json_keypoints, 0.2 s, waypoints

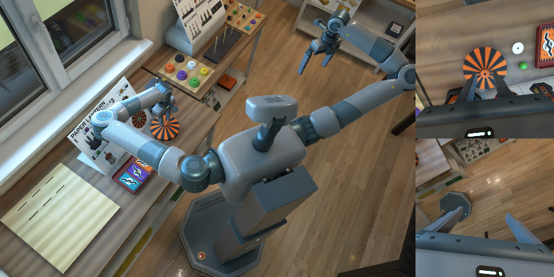R 360 -484 475, 0 0 -100, 0 -100 0, 128. L 571 177 83, 0 0 -100, -51 86 0, 46. Base. Camera -291 456 1490, 42 -28 -87, -41 -91 9
{"right": {"points": [360.4, -484.0, 595.1, 360.1, -409.7, 475.3, 360.2, -557.7, 474.9]}, "left": {"points": [571.2, 176.8, 202.5, 554.1, 205.6, 82.7, 587.4, 148.8, 82.4]}, "base": [0.0, 0.0, 0.000]}

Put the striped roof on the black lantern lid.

{"right": {"points": [360.3, -483.9, 595.1, 360.1, -409.7, 475.2, 360.3, -557.7, 475.0]}, "left": {"points": [571.6, 177.9, 185.8, 554.5, 206.7, 65.9, 587.8, 149.9, 65.6]}, "base": [0.0, -0.1, 0.000]}
